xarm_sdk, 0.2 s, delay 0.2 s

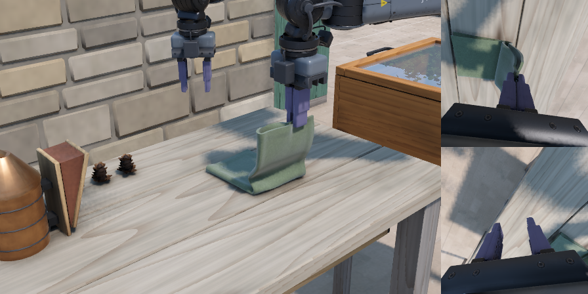R 154 -250 122, 0 1 -100, -64 77 0, 44. L 212 93 145, 0 0 -100, 10 100 0, 5. Base. Camera 965 680 520, -63 -66 -41, -71 70 -3
right.set_servo_cartesian([154.5, -249.6, 121.6, 179.7, 0.2, -140.2])
right.set_gripper_position(395)
left.set_servo_cartesian([211.8, 93.3, 145.0, -179.8, -0.2, 174.4])
left.set_gripper_position(49)
base.move(0.0, 0.0, 0.0)

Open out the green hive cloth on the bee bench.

right.set_servo_cartesian([154.4, -250.1, 121.6, 179.8, 0.1, -140.2])
left.set_servo_cartesian([217.1, 166.5, 103.4, -180.1, -0.1, 174.4])
left.set_gripper_position(0)
base.move(-0.1, 0.0, 0.0)
